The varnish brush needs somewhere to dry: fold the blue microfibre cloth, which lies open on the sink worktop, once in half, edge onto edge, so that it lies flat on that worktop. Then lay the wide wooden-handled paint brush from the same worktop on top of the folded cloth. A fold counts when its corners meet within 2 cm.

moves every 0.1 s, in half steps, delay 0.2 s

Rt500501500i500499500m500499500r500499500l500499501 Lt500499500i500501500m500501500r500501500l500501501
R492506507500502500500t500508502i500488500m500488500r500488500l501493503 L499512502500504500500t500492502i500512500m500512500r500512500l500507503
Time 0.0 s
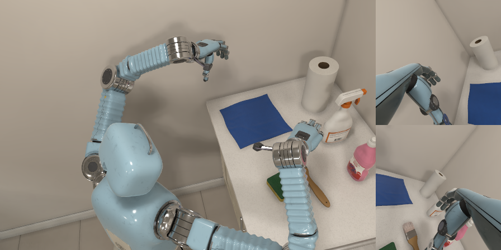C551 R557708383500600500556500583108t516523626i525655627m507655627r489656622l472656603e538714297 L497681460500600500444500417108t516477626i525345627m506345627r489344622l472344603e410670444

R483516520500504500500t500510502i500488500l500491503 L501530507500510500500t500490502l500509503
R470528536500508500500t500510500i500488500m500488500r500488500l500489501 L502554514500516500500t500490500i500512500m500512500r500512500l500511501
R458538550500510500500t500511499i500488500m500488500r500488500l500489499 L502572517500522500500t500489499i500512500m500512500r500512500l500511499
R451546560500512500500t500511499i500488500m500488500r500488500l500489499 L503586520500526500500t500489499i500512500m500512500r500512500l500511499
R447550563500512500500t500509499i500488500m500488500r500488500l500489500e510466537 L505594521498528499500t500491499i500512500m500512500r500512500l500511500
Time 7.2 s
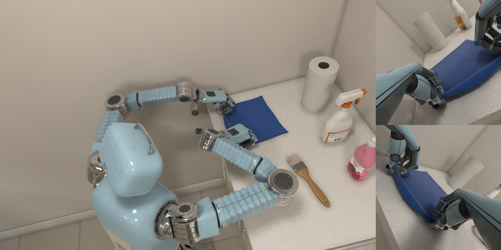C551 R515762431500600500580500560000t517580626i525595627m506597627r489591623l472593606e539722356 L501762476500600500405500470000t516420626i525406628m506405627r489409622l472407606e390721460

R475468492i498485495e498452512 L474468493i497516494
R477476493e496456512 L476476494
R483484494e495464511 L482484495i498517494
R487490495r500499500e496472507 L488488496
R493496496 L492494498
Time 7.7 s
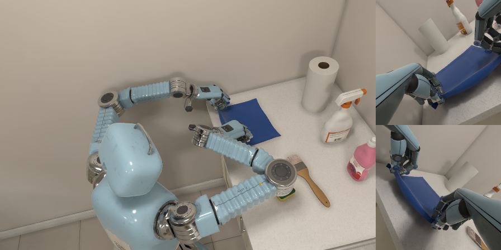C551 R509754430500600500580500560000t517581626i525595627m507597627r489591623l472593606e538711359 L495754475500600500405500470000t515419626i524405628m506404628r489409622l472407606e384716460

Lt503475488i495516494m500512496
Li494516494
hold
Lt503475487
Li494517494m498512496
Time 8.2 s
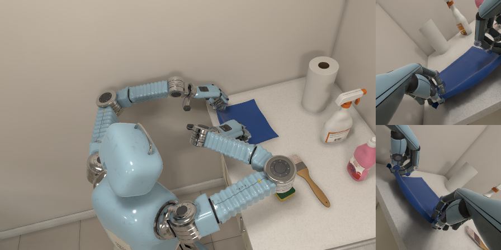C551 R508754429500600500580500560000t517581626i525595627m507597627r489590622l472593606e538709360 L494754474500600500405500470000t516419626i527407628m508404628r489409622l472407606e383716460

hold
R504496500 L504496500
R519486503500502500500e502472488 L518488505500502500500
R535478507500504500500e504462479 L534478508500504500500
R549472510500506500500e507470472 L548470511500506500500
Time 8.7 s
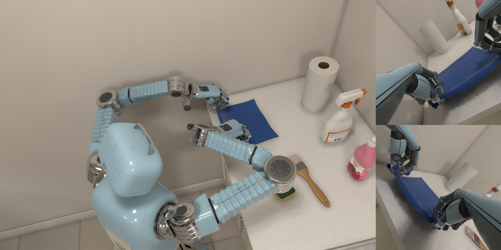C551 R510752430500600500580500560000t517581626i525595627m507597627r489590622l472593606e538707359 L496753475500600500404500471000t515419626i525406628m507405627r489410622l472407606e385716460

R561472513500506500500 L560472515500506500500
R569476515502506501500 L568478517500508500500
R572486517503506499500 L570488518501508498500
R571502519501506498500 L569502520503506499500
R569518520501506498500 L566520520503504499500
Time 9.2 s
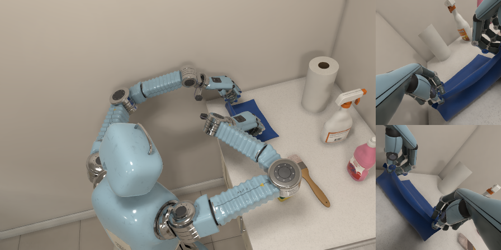C551 R526746434499600500583501555000t517581626i526595627m507597627r489590622l472593606e540702352 L513747479500600499403499478000t515419626i525406628m507405627r489410622l472407606e403714459

R563534517501506498500 L561536520501504498500
R555546515501506498500 L553546516501504498500
R544554511 L541552512
R529550508 L529550510503502499500
R518538505502502501500 L517540506
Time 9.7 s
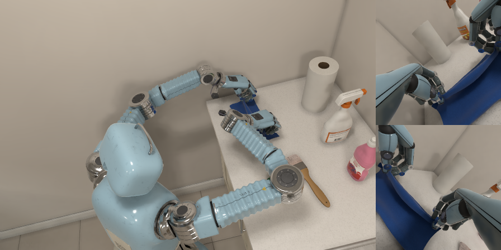C551 R542756438500600499586500551000t517581626i526595627m507597627r489590622l472593606e541708350 L528756483499600499402499482000t515419626i525406628m507405627r489410622l472407606e422719453

R510526503 L509526505
R503512499501500498500
hold
hold
hold
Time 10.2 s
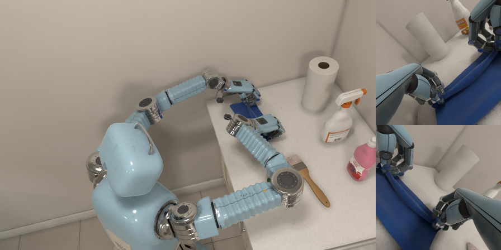C551 R545762439500600500586500550000t517581626i526595627m507597627r489590622l472593606e541712350 L531762484500600499402500482000t515419626i525406628m507405627r489410622l472407606e425722451

R500500500t502519491i497489496m499494498r500503501l500502501 Lt503479490i497514495m499509497r500497501l500498501
Rt500498501i499507502m500511502r500515503l499514503 Lt501500500i500494501m500491501r499481503l499486503
Rt500473503i502531502m500527502r500532503l498533505 Lt501527503i501470502m499474502r500465502l498467505
Rt500463502i501533502m500534501r500536500l499537501 Lt501538502i499459500m499466501r500462499l500459500
Rt500465501i499530499r500526499l502530496 Lt501534502i499466499m499473500r500475498l502470496
Rt500484500i498517497m499516498r500515498l502517495 Lt500520499i498482497m500481498r500485497l502484495
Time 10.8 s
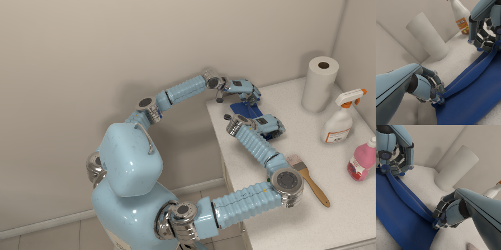C551 R545762439500600500586500550030t517568628i526614630m507615629r489613626l470617612e541712350 L531762484500600500402500482026t516431628i527388630m507388629r488383626l470383612e425722451

Rt500495499i499508498r500510498l502508497 Lt500504499i498494498
Rt500500498m500504499 Lt500499498l500498499
Rt500498498 Lt500500498m500499499
Rr500501499 L500500500
hold
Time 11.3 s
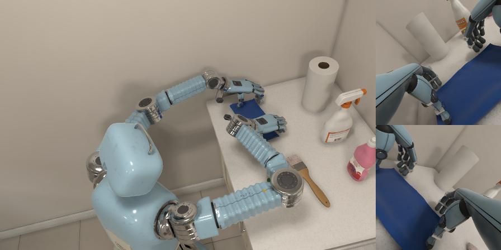C551 R545762439500600500586500550078t516542628i525637628m506637627r489637623l473641607e541712350 L531762484500600500402500482078t516457628i525362627m507363628r489362622l472359607e425722451

R500498500
L500498500
R500498500
R503498499 L503496499
R506496501 L504496500
R510494503 L508494502
R512490504 L512490504
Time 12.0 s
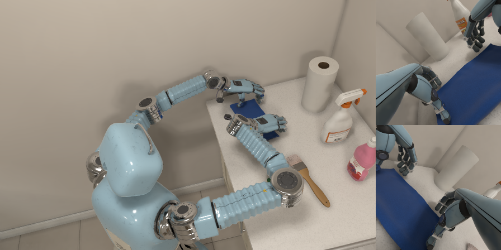C551 R545762440500600500586500550080t516541628i525637628m507637627r489638622l473641606e541711349 L531762484500600500402500482079t516458627i524362627m507363627r489362622l472359606e426721450

R512482504 L512484504
R508472502 L508472502
R503460499 L503458499
R498444499 L498442499
R484432496 L487432495e484462510
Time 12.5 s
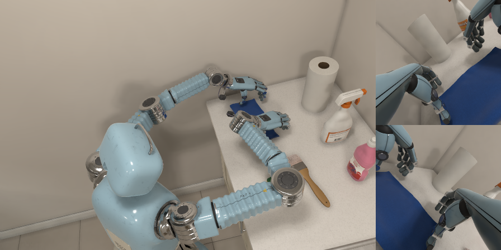C551 R548757440500600500586500550080t516541628i525637628m507637627r489638622l473641606e541709349 L534757485500600499402500482079t516458627i524362627m507363627r489362622l472359606e430718448

R463430488 L463430488e448462527
R447436484 L445438485e432472535
R443448484 L441448483
R451460486 L451462486
R463474488 L463474488
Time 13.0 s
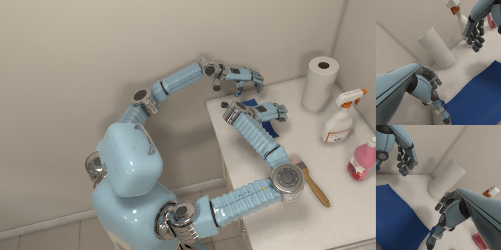C551 R540740438500600501586499550080t516541628i525637628m507637627r489638622l473641606e540701350 L526740483500600500402500482079t516458627i524362627m507363627r489362622l472359606e418709454

R474484493 L475484492
R488492498 L488492496
hold
hold
R501500498
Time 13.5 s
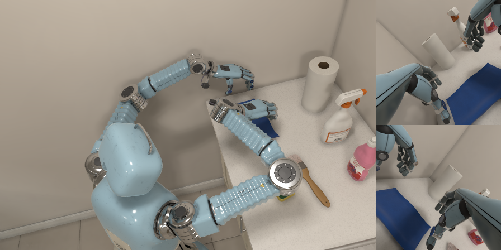C551 R533735436500600500586500550080t516541628i525637628m507637627r489638622l473641606e539699352 L518735481500600500402500482079t516458627i524362627m507363627r489362622l472359606e412708456

R505500491t500510500i500490500m500489500r500489500l500490500 L490496497500498500500
R516500477500502500500t500512500i500488500m500488500r500488500l500489500 L473488491500494500500
R530502459500504500500t500512500i500488500m500488500r500488500l500489499 L452480484500490500500
R546502441500506500500t500502500i500499500m500499500l500494499 L429472477500486500500
R555504427500506500500t500508500i500494500m500496500r500495500l500495500 L413468473500482500500
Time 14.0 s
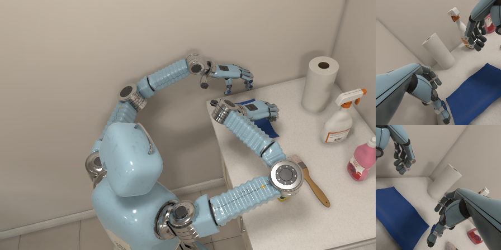C551 R536735433500600500587500549060t516550628i525627628m507627627r489627622l473631607e541699346 L515733479500600500402500479079t516458627i524362627m507363627r489362622l472359606e405707458

R562504419500506500500t500503500i500498500m500499500e505488403 L405468471500482500500
R563504418500508500500t500511500i500492500m500495500e498482400 L401470469497482501500e407470497
R563506418499508502500t500501500i500498500m500499500 L398472470496478503500
R564508416497508501500t500509499i500493499m500496499 L398472470499476502500
R565510417498508499500t500497500i500502500m500499500 L399474468499476502500
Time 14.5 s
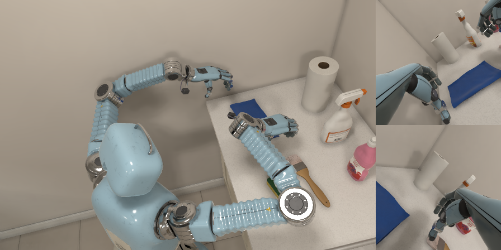C551 R551736412500600501590500544044t516560628i525620628m506622627r489621622l473625606e542696320 L491725472501600500407501462079t516458627i524362627m507363627r489362622l472359606e380700458

R562514419500508500500t500497500 L401476469498476504500
R561524421500508500500 L405478471498478504500
R555538427501508498500 L418482476498482504500
R546554441 L438486481496486503500
R534558457 L461490489497492501500
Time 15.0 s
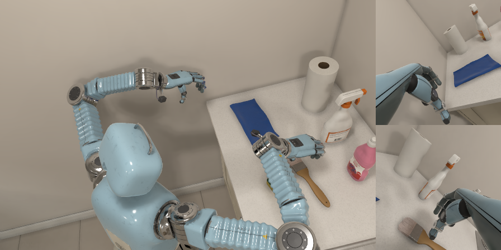C551 R569741390499600500593501538046t516558628i525621628m506621627r489621622l473624606e534693298 L464719464501600501418501443079t516458627i524362627m507363627r489362622l472359606e358694451

R522550471498500499500 L484496496499496502500
R511534483
L500500500
hold
hold
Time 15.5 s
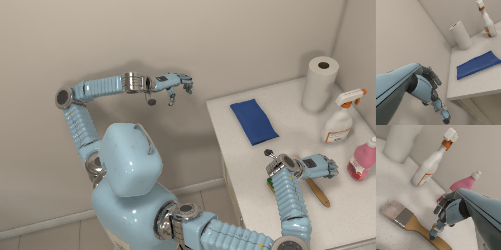C551 R576754381500600499593501537046t516558628i525621628m506621627r489621622l473624606e532692293 L458717462500600500421500438079t516458627i524362627m507363627r489362622l472359606e354692449

hold
R500500500
R500502500
R498510499
R497520501
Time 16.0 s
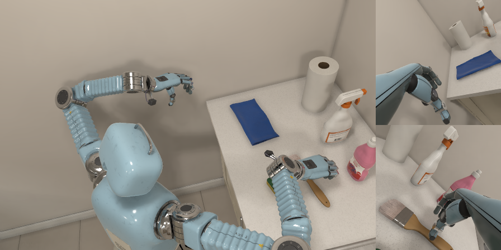C551 R576754382500600499593500537046t516558628i525621628m506621627r489621622l473624606e532692293 L457717462500600500421500438079t516458627i524362627m507363627r489362622l472359606e354692449

R497532501502502501500
R497538501
R496538500
R497534501
R498526499
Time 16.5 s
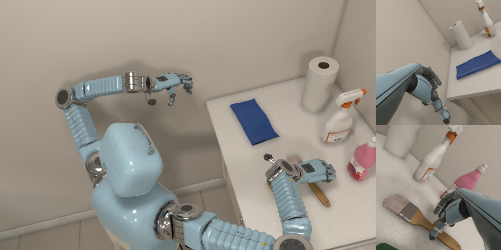C551 R575762382500600500593500536046t516558628i525621628m506621627r489621622l473624606e533694295 L457717462500600500421500438079t516458627i524362627m507363627r489362622l472359606e354692449

R498518499
R498510499
hold
hold
R500504500t500504499i500495500m500495500r500495500l500496500
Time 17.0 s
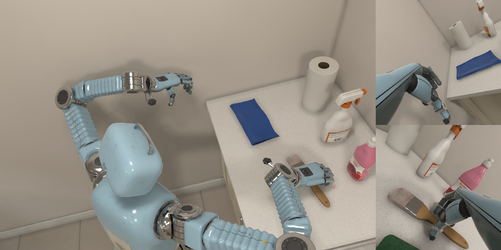C551 R575766382500600500593500536046t516558628i525621627m506621627r489621622l473624606e534696296 L457717462500600500421500438079t516458627i524362627m507363627r489362622l472359606e354692449

R500508500
Rt500504499i500495500m500495500r500495500l500495500
Rt500505499i500495500m500495500r500495500l500495500
Rt500505499i500495500m500495500r500495500l500495500
Rt500505500i500495500m500495500r500495500l500495500
Rt500505501i500495501m500495500r500495500l500495500
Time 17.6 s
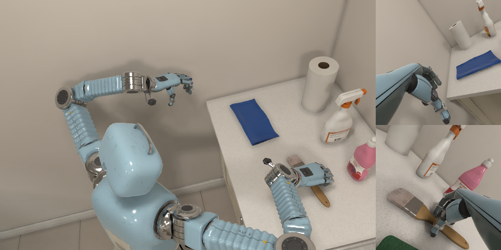C551 R575767382500600501593499536032t516566626i525616627m506613627r489613622l473617606e534696296 L457717462500600500421500438079t516458627i524362627m507363627r489362622l472359606e354692449

Rt500504500i500495501m500495500r500495500l500495500
Rt500505500i500495501m500495500r500495500l500495500
Ri500495500m500495500r500495500l500495500
Rt500501501i500495500m500499500r500499500l500495500
Rt499497501i500495500m500501500r500501500l500495500
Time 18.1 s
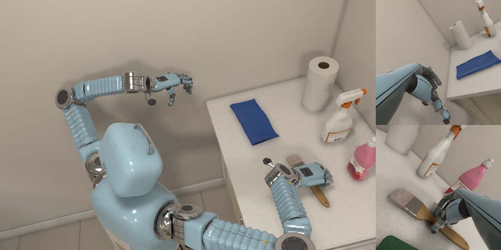C551 R575767382500600501593499536020t517572627i525611627m506606627r489606622l472609606e534696296 L457717462500600500421500438079t516458627i524362627m507363627r489362622l472359606e354692449

Ri500495501m500501500l500495500
Rt500501500i499499500m500498500r500499500l500499500
Rt501506498i499498499m500496499r500499500l500501500
R499508497t501510498i499496499m500496499
R501498498t501509498r500498500
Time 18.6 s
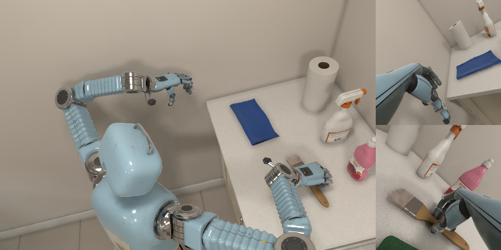C551 R575766382499600500593500536018t516572628i525608627m506606627r489606622l472604606e534696296 L457717462500600500421500438079t516458627i524362627m507363627r489362622l472359606e354692449

R503486499t501508497i500495499m500496499
R502470501t501510496i499491499m500492499l500498500
R497458501t501512495i499490499m500491499l500495500
R495450504
R495450509
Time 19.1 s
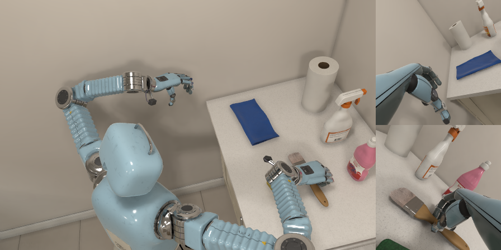C551 R575761382499600500593501536016t516573627i525607628m507604628r489605622l472603606e533694295 L457717462500600500421500438079t516458627i524362627m507363627r489362622l472359606e354692449

R494458512
R493470514
R495484509
hold
hold
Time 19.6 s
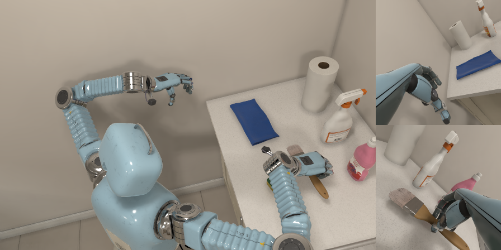C551 R573752385500600500593500536016t516573627i525606628m507604628r489605622l472600606e533693295 L457717462500600500421500438079t516458627i524362627m507363627r489362622l472359606e354692449

hold
R491496513
R482492531
R473488552500502500500e526516550
R467484564
R460482578499502497500
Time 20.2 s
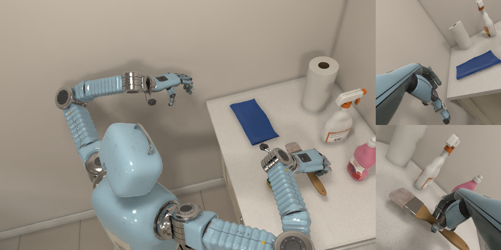C551 R571750389499600500593500536016t516573627i525606628m507604628r489605622l472600606e537695301 L457717462500600500421500438079t516458627i524362627m507363627r489362622l472359606e354692449

R454482584498504499500 L500500500
R452482590500504500500
R451484592e515516611
R451486592501502498500e502510614
R451488592e492508611 Le499496497
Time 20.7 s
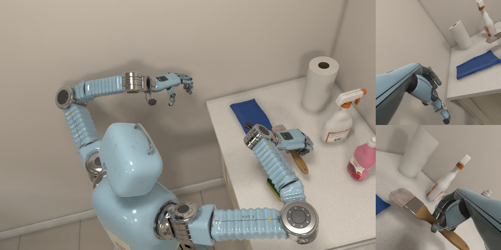C551 R559746411500600500595500533016t516573627i525606628m507604628r489605622l472600606e543702328 L457718462500600500421500438079t516458627i524362627m507363627r489362622l472359606e355692449

R452494592500502500500e484508609
R452496590502502501500
R452504590502502501500
R452510592501502498500
R453524586501502498500
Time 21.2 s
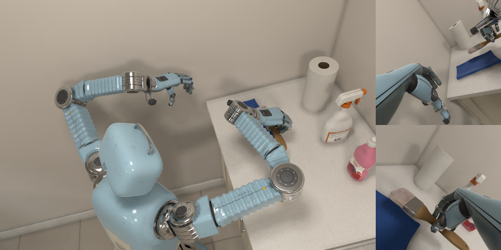C551 R546744437500600500595500530016t516573627i525606628m507604628r489605622l472600606e538704358 L457718462500600500421500438079t516458627i524362627m507363627r489362622l472359606e354692448

R458536577503502499500
R467548560e465524559
R478550543e473522540
R486542527e484520523
R493530514 L499498497
